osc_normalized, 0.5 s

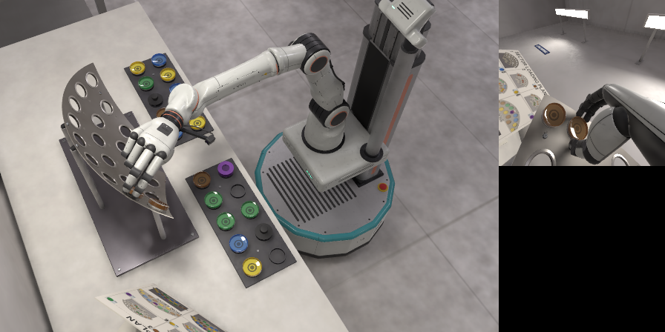R 825 190 1121, 81 36 -47, 24 53 81, 51, tips 21 30 176, 34 103 178, 8 103 178, -14 60 80, -31 59 72. Base. Camera 887 903 2254, -26 -47 -84, -88 48 0

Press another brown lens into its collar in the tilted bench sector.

[-0.346, -0.142, -0.002, -0.046, 0.226, -0.085, 0.07, 0.000, -0.027, 0.000, 0.000, 0.031, 0.000, 0.000, 0.028, 0.000, 0.001, -0.021, 0.059, -0.001, -0.018, 0.064, 0.000, 0.000, 0.000]
